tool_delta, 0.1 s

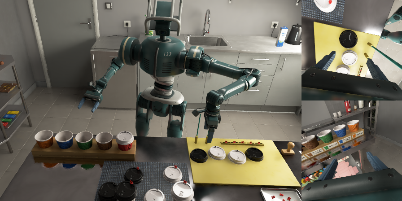R -381 813 1227, -33 38 -86, -93 0 36, 89. L 307 751 928, -1 100 0, 5 0 100, 96. Base. Camera 898, 1 52 85, 100 -3 0

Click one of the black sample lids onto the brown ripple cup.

R500500500500500500500 L447501500500499499500 B500500500
